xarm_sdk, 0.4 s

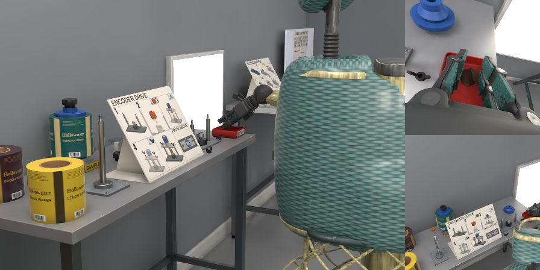R 518 -813 62, 77 -23 -60, -29 -96 -1, 30. Camera 16 1579 519, 24 -95 -21, -97 -25 0
arm.set_servo_cartesian([518.3, -812.6, 61.6, -179.5, -53.0, -17.2])
arm.set_gripper_position(230)

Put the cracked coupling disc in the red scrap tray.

arm.set_servo_cartesian([518.7, -813.0, 40.7, -179.5, -53.0, -16.9])
arm.set_gripper_position(159)
